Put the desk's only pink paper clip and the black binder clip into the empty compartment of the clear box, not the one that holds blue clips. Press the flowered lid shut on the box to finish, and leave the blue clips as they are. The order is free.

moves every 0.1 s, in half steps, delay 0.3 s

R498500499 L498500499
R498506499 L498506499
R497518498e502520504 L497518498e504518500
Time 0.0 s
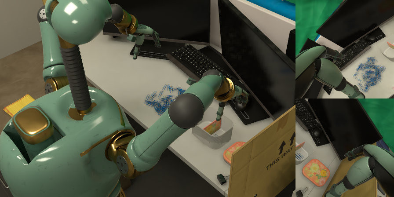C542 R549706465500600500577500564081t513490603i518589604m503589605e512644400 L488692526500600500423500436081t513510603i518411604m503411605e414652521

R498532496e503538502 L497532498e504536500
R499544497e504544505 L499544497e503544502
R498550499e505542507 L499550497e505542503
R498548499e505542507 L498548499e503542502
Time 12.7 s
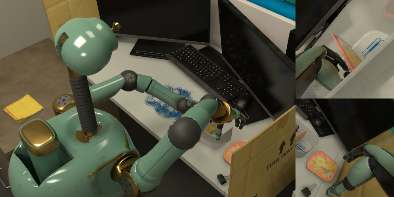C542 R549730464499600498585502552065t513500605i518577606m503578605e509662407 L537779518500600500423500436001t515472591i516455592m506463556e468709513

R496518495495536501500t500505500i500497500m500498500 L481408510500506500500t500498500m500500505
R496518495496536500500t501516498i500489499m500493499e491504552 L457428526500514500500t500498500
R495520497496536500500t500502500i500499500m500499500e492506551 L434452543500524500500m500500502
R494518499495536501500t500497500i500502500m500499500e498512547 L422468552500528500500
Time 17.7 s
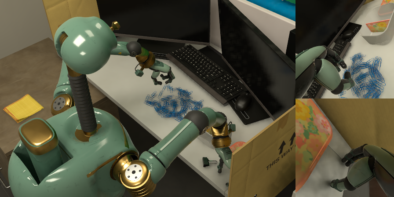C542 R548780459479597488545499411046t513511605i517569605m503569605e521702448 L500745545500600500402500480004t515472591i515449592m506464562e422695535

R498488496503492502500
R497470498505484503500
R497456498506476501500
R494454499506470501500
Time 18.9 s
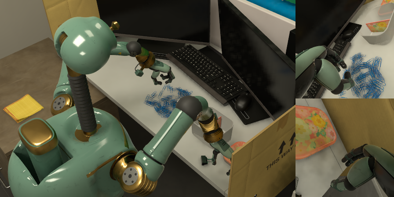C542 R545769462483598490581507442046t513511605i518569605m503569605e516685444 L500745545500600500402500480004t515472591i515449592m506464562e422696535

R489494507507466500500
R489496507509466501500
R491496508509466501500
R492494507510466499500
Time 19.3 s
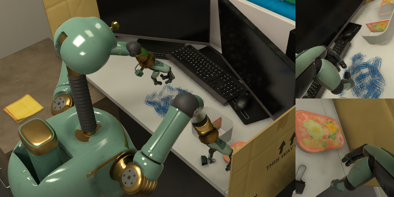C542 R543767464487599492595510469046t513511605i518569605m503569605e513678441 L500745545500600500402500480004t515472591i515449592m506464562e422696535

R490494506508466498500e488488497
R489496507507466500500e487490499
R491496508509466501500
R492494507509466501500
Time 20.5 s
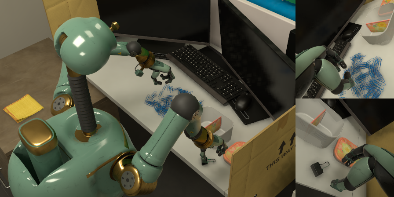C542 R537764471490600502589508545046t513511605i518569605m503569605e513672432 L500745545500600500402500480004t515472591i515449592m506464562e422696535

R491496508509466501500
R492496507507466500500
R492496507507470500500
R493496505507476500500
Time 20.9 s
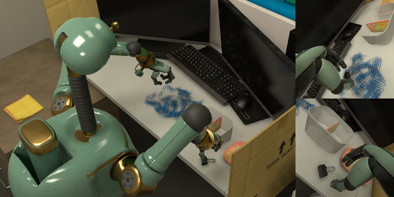C542 R535763474490599505574504567046t513511605i518569605m503569605e520674424 L500745545500600500402500480004t515472591i515449592m506464562e422696535

R495498501504486500500
hold
hold
R499500497
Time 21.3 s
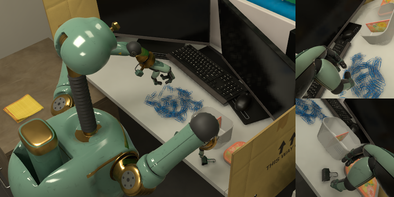C542 R534762476489599508559500581046t513511605i518569605m503569605e524676418 L500745545500600500402500480004t515472591i515449592m506464562e422696535

hold
R499502497498498499500
R498508492495494501500
R496520486488486505500e504508514
R494528483482474508500e504512521
R490530485482464511500e501512531
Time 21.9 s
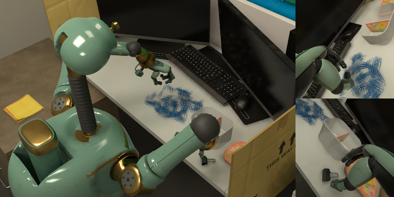C542 R533762476489599507557500582046t513511605i518569605m503569605e524676418 L500745545500600500402500480004t515472591i515449592m506464562e422696535

R490524494491458511500e499512538
R491516504501454510500e498514540
R495506513510454506500e497516537
R499496522518458501500e497516533
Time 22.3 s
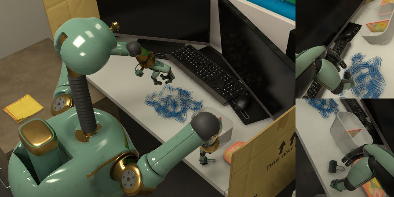C542 R532768472483598493541513590046t513511605i518569605m503569605e525678422 L500745545500600500402500480004t515472591i515449592m506464562e422696535

R502492524522466499500e497514529
R503494518518478497500e499512522
R500496507511488497500
hold
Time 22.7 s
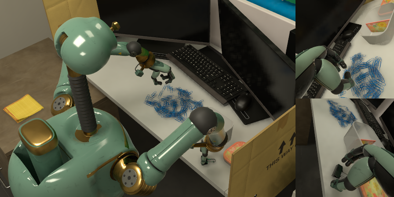C542 R531769477481598494505507600046t513511605i518569605m503569605e524681430 L500745545500600500402500480004t515472591i515449592m506464562e422696535

R499500497500500500500
hold
hold
R501518498500498500500
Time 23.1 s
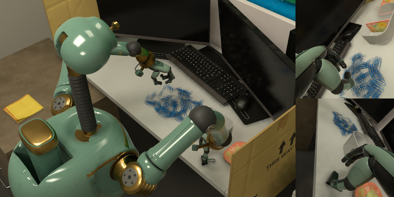C542 R532768479483599500497500600046t513511605i518569605m503569605e524681430 L500745545500600500402500480004t515472591i515449592m506464562e422696535

R503536499500494500500
R504540500
R503534499500496500500
R500530496
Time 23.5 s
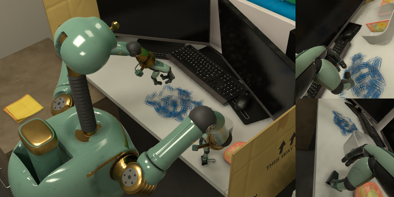C542 R532770479483598499496500600046t513511605i518569605m503569605e524683431 L499745545500600500402500480004t515472591i515449592m506464562e422696535

R499524495
R499514497
hold
hold
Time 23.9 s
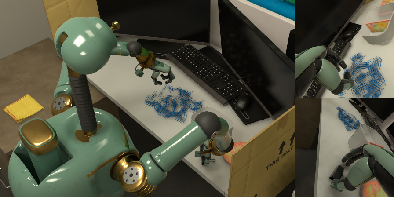C542 R533778479482598498493501600046t513511605i518569605m503569605e528690432 L500745545500600500402500480004t515472591i515449592m506464562e422696535

hold
Rt500509500i500492500m500492501
Rt500512500i500488500m500489501
Rt500511500i500488500m500488500
Rt500503499i500498499m500499499
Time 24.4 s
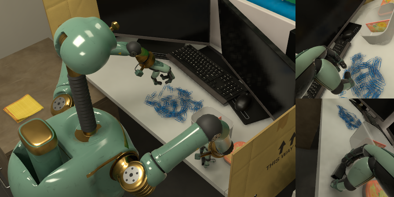C542 R533780479483598499493500600046t513511605i518569605m504568605e528691432 L499745545500600500402500480004t515472591i515449592m506464562e422696535

Rt501508498i500496499m500499499
Rt501515496i500492498m500498499
Rt501513497
Rt501513497i499491498m500496499
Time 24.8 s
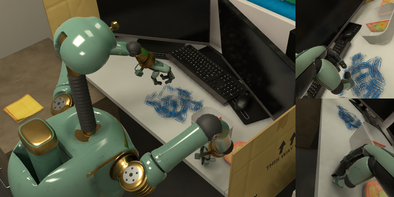C542 R533779480483598499493500600029t513518605i518560606m504560605e528691432 L499745545500600500402500480004t515472591i515449592m506464562e422696535

Rt501514497i499490498m500495499
Rt501515496i499489497m500494498
Rt501513497i500490498m500495499
R498494496t501515496i500489497m500494499
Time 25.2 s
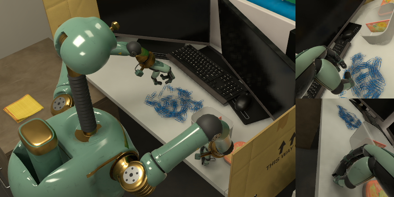C542 R533780479483598499493500600028t513520604i518560605m504561605e528691432 L500745545500600500402500480004t515472591i515449592m506464562e422696535

R498482496t501510498i500492499m500496500
R498466496i500492498
R498454496
R498442496e471460506
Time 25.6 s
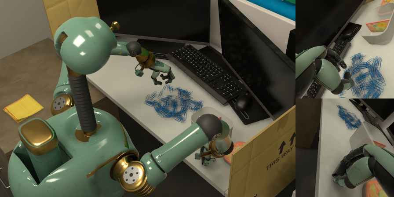C542 R533779479483598498493500600027t513520604i518560605m504560605e528691432 L500745545500600500402500480004t515472591i515449592m506464562e422696535

R498428499e463452509
R498428499t501512497e462456506
R499436497t501514496i499491498e467466504
R499456497t502515496i499490498m500495498e477480503
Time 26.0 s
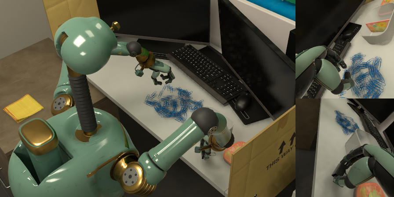C542 R533769479483598499493500600028t513520604i518560605m504560605e524683432 L500745545500600500402500480004t515472591i515449592m506464562e422696535

R499482497t502516496e493494505
Rt501513497i500491498m500496498
Rt501511498i500493498m500497499
hold
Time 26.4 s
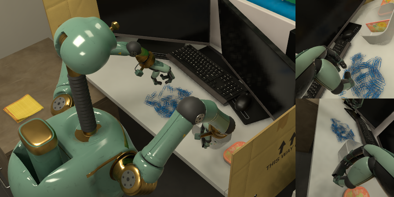C542 R533756479483598498493500600027t513520604i518560605m504560605e517674431 L499745545500600500402500480004t515472591i515449592m506464562e422696535

hold
hold
Re517508482
Re534514462
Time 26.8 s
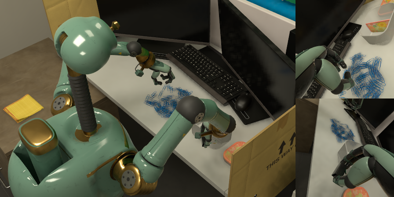C542 R533755479483598498493501600028t513520604i518560605m504560605e516674432 L500745545500600500402500480004t515472591i515449592m506464562e422696535

Re536518458
Re532520465
Re527522469
Re525524473
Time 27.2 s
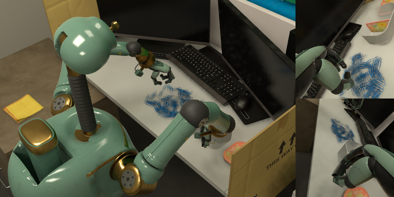C542 R533755479483598498493501600028t513520604i518560605m504560605e520675427 L499745545500600500402500480004t515472591i515449592m506464562e422696535

Re524524475
Re522526478
Re521528480
Re521528480
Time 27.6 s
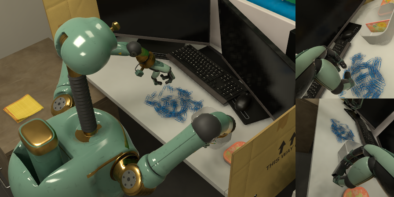C542 R533755479483598498493500600028t513520604i518560605m504560605e527679417 L500745545500600500402500480004t515472591i515449592m506464562e422696535

Re521530480
R497500498e520534481
Re518538480
Re518542480
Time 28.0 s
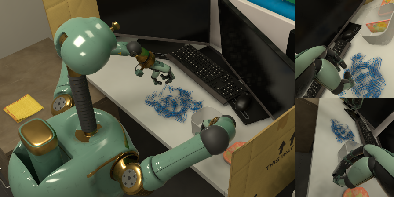C542 R533755479483598499493500600028t513520604i518560605m504560605e531685412 L500745545500600500402500480004t515472591i515449592m506464562e422696535

R499500497e517546482
Re516548484
R501500503500504500500e512534495
R501498498502500501500
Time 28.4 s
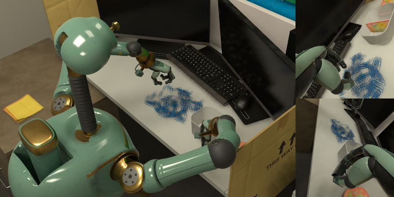C542 R533755480482598498493500600028t513520604i518560605m504560605e535693407 L500745545500600500402500480004t515472591i515449592m506464562e422696535

hold
R499500497500500500500
hold
hold
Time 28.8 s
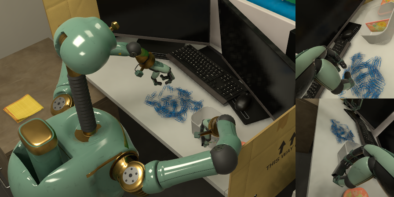C542 R533755480483598499493500600028t513520604i518560605m504560605e535693406 L499745545500600500402500480004t515472591i515449592m506464562e422696535

hold
R502502501500504500500
R505504507500510500500e502504513
R505504515501516498500e502502517
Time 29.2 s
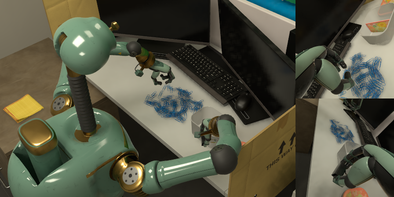C542 R533755480482598499493500600028t513520604i518560605m504560605e535693407 L500745545500600500402500480004t515472591i515449592m506464562e422696535

R508506523501524498500e500500523
R510504531500530500500e498496531
R508502535500532500500e494490538
R507502536501532498500t500513497i500492499m500496499e490486545
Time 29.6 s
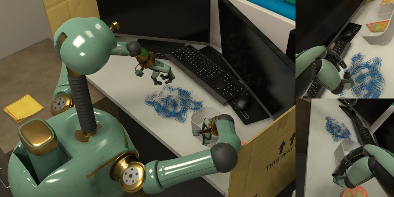C542 R534756483483599501506500600028t513520604i518560605m504560605e535693409 L500745544500600500402500480004t515472591i515449592m506464562e422696535

R506500538501534498500t500515496i500491498e484484551
R504498541500536500500t501516496i500490498m500495499e481484556
R502496545502536501500e478486559
R501496547502536501500e474490561
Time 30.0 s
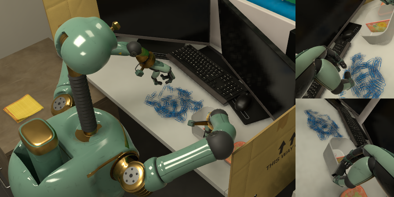C542 R537757492484599505530500595027t512520604i518560605m503560605e532689418 L500745545500600500402500480004t515472591i515449592m506464562e422696535

R499494555501538498500e471498566
R495488564501542498500e468508572
R489486567503542499500e467516569
R485486558502534501500e470522559
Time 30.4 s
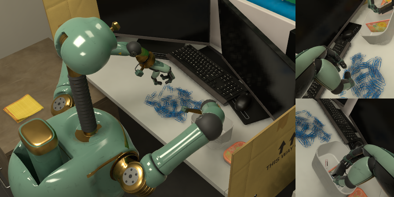C542 R537755504486599509555501584027t512520604i518560605m503560605e526686431 L500745545500600500402500480004t515472591i515449592m506464562e422696535

R487488543502526501500e476522546
R490492525503516499500e485518530
R494494510503508499500
Rt502513497i499491498m500495499
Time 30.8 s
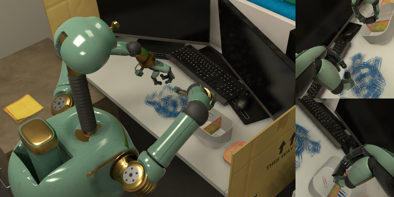C542 R535753517488599512573501568027t512520604i518560605m503560605e520687442 L499745545500600500402500480004t515472591i515449592m506464562e422696535

R498500496t502511498i499493499m500496499
R498500496500500500500
hold
R499502495t501511497
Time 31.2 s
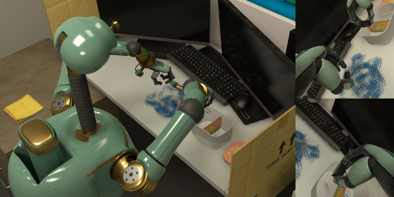C542 R534752520489598514577500564027t513520604i518560605m503560605e518689445 L500745545500600500402500480004t515472591i515449592m506464562e422696535

R500518496
R503538495
R503554495
R500564496
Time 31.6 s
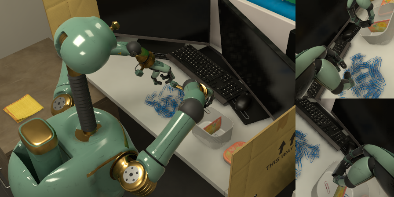C542 R534753520489598513577500564028t513520604i518560606m503560605e518689446 L500745545500600500402500480004t515472591i515449592m506464562e422696535

R498568496
R498566496
R499556495t501513497i500491498
R497544494t501511498i500492498
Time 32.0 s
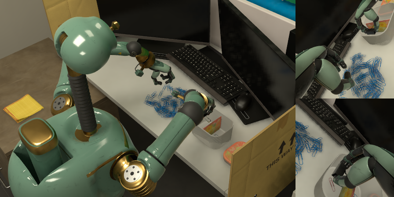C542 R535765520489598513577500564028t513520604i518560606m503560605e518694448 L500745545500600500402500480004t515472591i515449592m506464562e422696535

R497532494e503534506
R497524494
R499514495
hold
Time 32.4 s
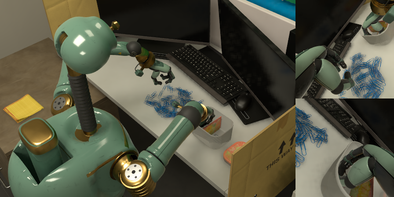C542 R535777520489598513577500564028t513520604i518560605m503560605e517703452 L500745545500600500402500480004t515472591i515449592m506464562e422696535

hold
hold
hold
Rt500510498i500495499m500498499
Rt500504500i500498500m500499500
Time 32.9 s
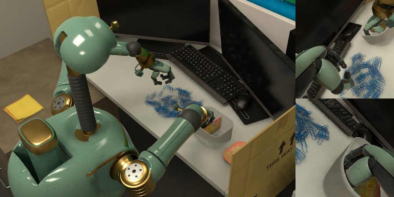C542 R535779520489598513577500564028t513519604i518560605m503560605e517705452 L500745545500600500402500480004t515472591i515449592m506464562e422696535

Rt500499500i500501500m500501500
Rt500498500i500502500m500502500
Rt500498500i500502500m500503500
Rm500502500
Rt500499500
R497488494
R497476494
R499470495t500499500
R499468495
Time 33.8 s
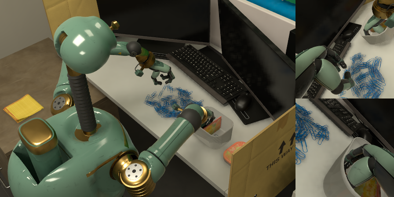C542 R535779520489599513577500564033t513517605i518562605m503562605e517705452 L500745545500600500402500480004t515472591i515449592m506464562e422696535

R499478495
hold
hold
hold
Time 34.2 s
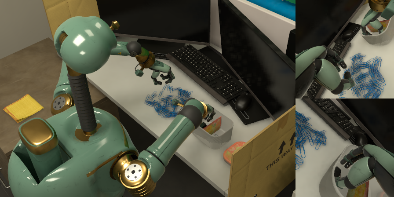C542 R535772520489598513577500564034t513516605i518562605m503563605e517700451 L500745545500600500402500480004t515472591i515449592m506464562e422696535

hold
hold
R497500494
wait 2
R497498494
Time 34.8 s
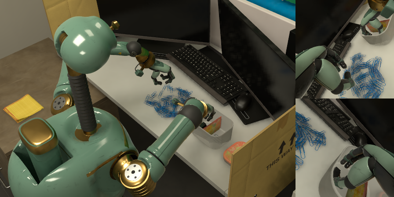C542 R535772520489598513577500564034t513516605i518562605m503563605e517700451 L500745545500600500402500480004t515472591i515449592m506464562e422696535

R497492494 L499492497
R499480495e502490501 L498478496e506484501
R498464496e502474501 L499464495e506466501
R497452494e502464501 L499452495e507456500
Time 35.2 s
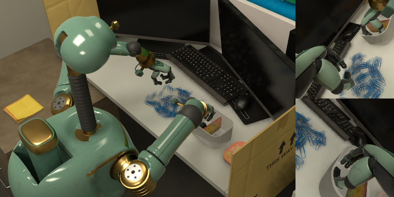C542 R535772519489598513577500564034t513516605i518562605m503563605e517699451 L500745545500600500402500480004t515472591i515449592m506464562e422696535

R497450494e500462500 L499450495e507458500
R499454495e500466500 L500454496e507462500
R498462496e501472503 L499462497e509466501
R498466496e501474503 L499464497e506466501
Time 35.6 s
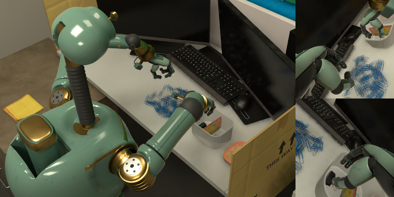C542 R535762519489598513577500564034t513516605i518562605m503563605e518690450 L499735545500600500402500480004t515472591i515449592m506464562e421687535

R499462495e501470503 L499462497e506464501
R499460495e501468503 L498460496e506462501
R497458494e501468503 L499458495e506460501
R497464494e500472504 L499464495e508462502
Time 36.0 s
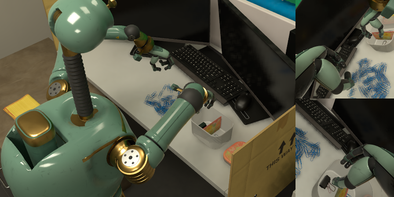C542 R535754520489598513577500564034t513516605i518562605m503563605e518683450 L500727545500600500402500480004t515472591i515449592m506464562e422681535

R499478495e500482504 L500478496e508472502
hold
hold
hold
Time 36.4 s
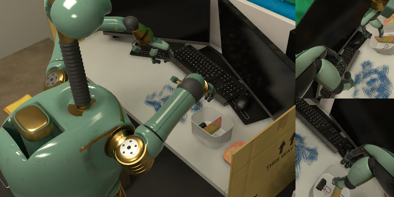C542 R535746520489598513577500564034t513516605i518562605m503563605e518674450 L499719545500600500402500480004t515472591i515449592m506464562e421671535

hold
hold
R501500491
R523506481500500496500 L498498496
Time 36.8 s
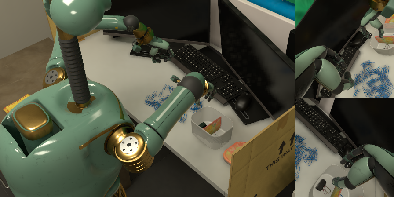C542 R535746520489598513577500564034t513516605i518562605m503563605e518673451 L500719545500600500402500480004t515472591i515449592m506464562e422670535

R563522458501502491500
R601540425499504486500e541528466
R619558391495504485500
R611572363488502489500
R586572356483498493500e540534447
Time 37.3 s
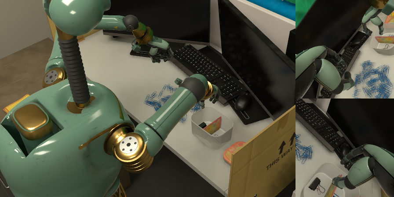C542 R542748516492599513577497563034t513516605i518562605m503563605e520674449 L499719545500600500402500480004t515472591i515449592m506464562e422670535

R551562372482498499500e524524463
R521540415486498501500e510516483
R503516463e500508500
hold
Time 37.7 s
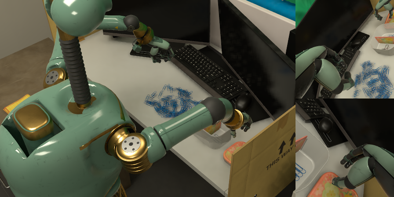C542 R566763489500600506577496563034t513516605i518562605m503563605e531681435 L500719545500600500402500480004t515472591i515449592m506464562e422670535

R495500497
hold
hold
Rt500496500i500507500m500502500
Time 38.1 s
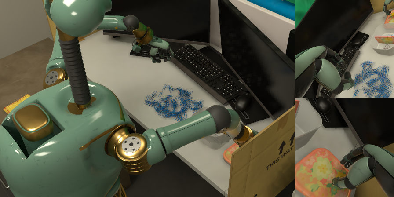C542 R570768479500600500577500564034t513516605i518562605m503563605e533683432 L500719545500600500402500480004t515472591i515449592m506464562e421670535

Rt500481500i500523497m500514500
Rt499466494i500535492m500528496
Rt499462488i500538486m500541488
Rt499471486i500526487
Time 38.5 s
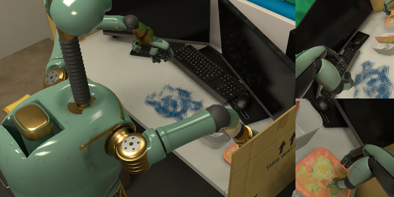C542 R570768479500600500577500564035t513515605i518563606m503563605e533683432 L500719545500600500402500480004t515472591i515449592m506464562e421670535

Rt499483488i500515491m500518492
Rt501492493m500509494
Rm500505496
R496502495
